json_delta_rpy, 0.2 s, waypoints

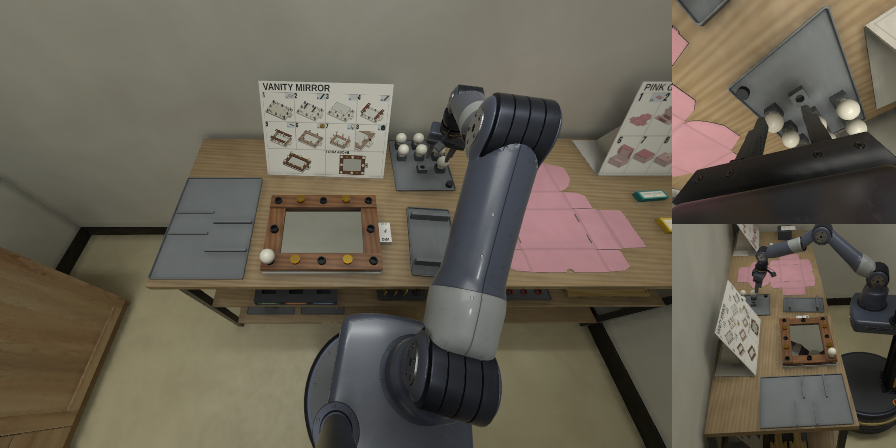R 709 -36 906, 19 -2 -98, 12 99 0, 50. Base. Camera 10 167 1515, 52 10 -85, 20 -98 0

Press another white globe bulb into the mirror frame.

{"arm": {"position": {"x": 30.9, "y": -32.6, "z": -9.1}, "rotation": {"roll": -0.4, "pitch": -0.9, "yaw": 0.6}}, "base": {"forward": 0.1, "left": -0.2, "turn_left": 0.0}}
